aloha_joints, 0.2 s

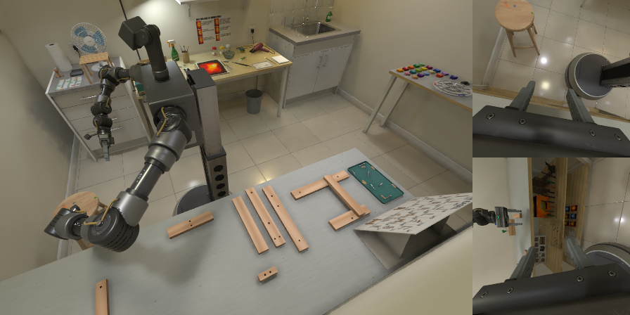R joints 75 51 -108 117 -15 0 -47, 452 -113 128, 14 80 -58, 24 -59 -77, 60. L joints 75 52 -95 96 -54 11 -136, 506 275 78, 0 -49 -87, -100 -2 1, 62. Torso joints 782. Base. Camera 93 926 975, -26 -64 -73, -92 39 -2
[1.317, 0.913, -1.665, 1.670, -0.945, 0.198, -2.377, 0.56, 1.301, 0.890, -1.883, 2.046, -0.270, -0.001, -0.829, 0.55, 0.782, 0.000, 0.000, 0.000]

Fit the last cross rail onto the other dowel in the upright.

[1.402, 0.925, -1.728, 1.621, -1.095, 0.123, -2.429, 0.56, 1.301, 0.890, -1.883, 2.046, -0.270, -0.001, -0.829, 0.55, 0.782, 0.000, 0.000, 0.000]
